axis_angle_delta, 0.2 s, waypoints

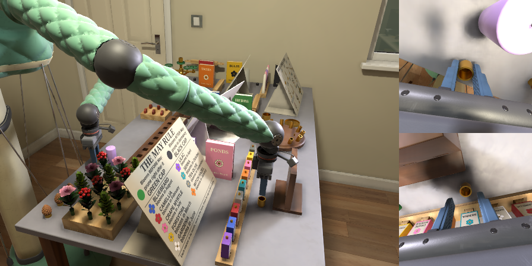R 757 -766 84, 0 0 -100, -65 -76 0, 44. L 255 -238 23, 0 0 -100, -44 -90 0, 27. Base. Camera 208 -1458 750, 36 81 -47, 92 -40 0

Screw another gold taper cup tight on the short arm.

right position: -0.1 0.0 -3.4
left position: 0.0 0.0 0.0; gripper: 1.7
base: 0.0 0.0 0.0
